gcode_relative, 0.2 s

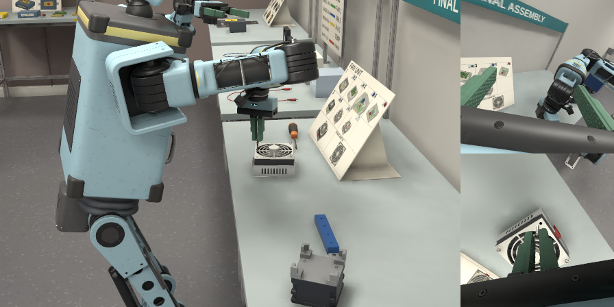R 372 -18 134, 0 -1 -100, -72 69 0, 8. L 386 217 460, 49 -87 -7, -86 -49 14, 110. Base. Camera -220 -1513 756, 29 87 -39, 94 -33 -2

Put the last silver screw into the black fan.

T1 G91 G1 X-0.9 Y5.2 Z-11.0 A0.3 B0.1 C2.9 S0.0
